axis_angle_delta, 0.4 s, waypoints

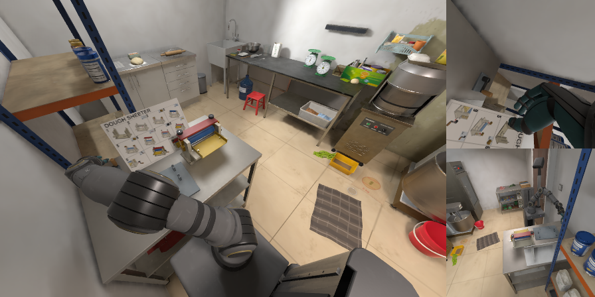R 619 201 241, 57 -56 -60, 72 69 3, 17, tips 13 24 104, 18 54 105, 4 53 105. Base. Head -43 47. Camera -1 107 716, 50 -47 -72, -69 -73 0

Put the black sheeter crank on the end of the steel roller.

position: 0.0 0.0 0.0; gripper: 1.6; thumb: 0.0 -0.1 0.0; index: 0.0 0.0 0.0; middle: 0.0 0.0 0.0
base: 0.7 2.3 -1.2
head: 0.1 0.0
